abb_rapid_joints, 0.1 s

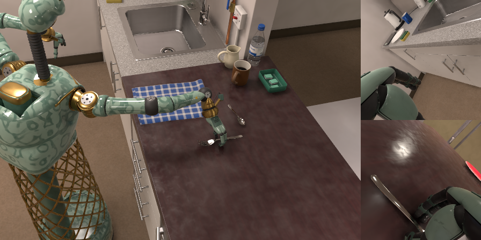R joints 108 70 64 36 -117 -84 92, 294 -633 12, 7 -6 -100, -56 -83 1, 25, tips 13 21 104, 18 59 105, 4 59 104. L joints 155 56 59 138 94 85 -87, 329 194 105, 0 0 -100, -94 -34 0, 81, tips 13 10 103, 18 -89 104, 3 -89 105. Torso joints 683. Camera -709 -927 1173, 63 30 -72, 48 -88 5
T_ROB_R: MoveAbsJ [108.1,70.3,64.1,35.9,-116.9,-84.5,91.8], vmax, fine, tool0;
T_ROB_R: g_MoveTo 25.2;
T_ROB_R: Set_thumb [13.4,20.9,104.0];
T_ROB_R: Set_index [17.8,58.7,105.2];
T_ROB_R: Set_middle [4.0,58.7,104.4];
T_ROB_L: MoveAbsJ [154.9,56.0,58.6,138.0,93.5,85.5,-86.7], vmax, fine, tool0;
T_ROB_L: g_MoveTo 80.6;
T_ROB_L: Set_thumb [12.7,10.3,103.3];
T_ROB_L: Set_index [17.8,-89.0,104.3];
T_ROB_L: Set_middle [3.5,-89.5,105.3];
Set_torso [683.4];

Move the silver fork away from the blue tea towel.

T_ROB_R: MoveAbsJ [107.8,70.2,64.1,35.8,-116.3,-84.3,91.9], vmax, fine, tool0;
T_ROB_R: g_MoveTo 19.4;
T_ROB_R: Set_thumb [12.4,23.9,105.0];
T_ROB_R: Set_index [17.8,54.2,105.2];
T_ROB_R: Set_middle [3.0,55.6,105.4];
T_ROB_L: MoveAbsJ [154.9,55.8,58.7,137.8,93.7,85.5,-86.8], vmax, fine, tool0;
